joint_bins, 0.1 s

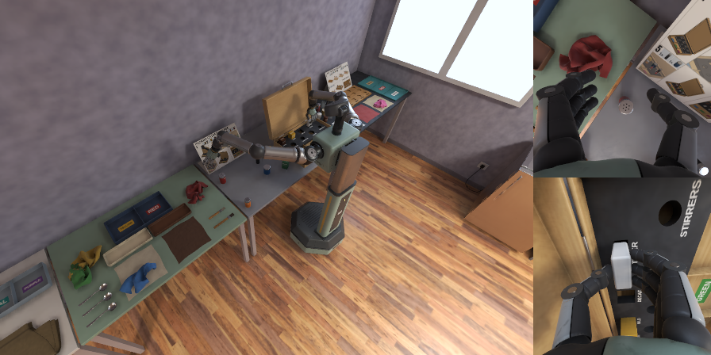R joints 102 35 -128 57 -68 25 -70, 649 -410 106, 0 0 -100, -100 -7 0, 21, tips 0 -20 144, 23 19 146, 0 19 146, -23 19 146. L joints 121 61 -130 52 -63 7 -153, 630 718 263, 38 27 -88, 57 -82 0, 74, tips 0 47 145, 23 -45 146, 0 -45 146, -23 -45 146. Torso joints 734. Base. Camera -698 1185 1618, 52 -40 -76, -62 -79 -1

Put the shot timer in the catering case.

127 128 128 128 129 128 128 13 128 128 128 128 128 128 128 128 128 128 128 128 128 128 128 128 128 128 128 151 128 128 128 128 128 128 128 128 128 128 128 128 128 128 128 128
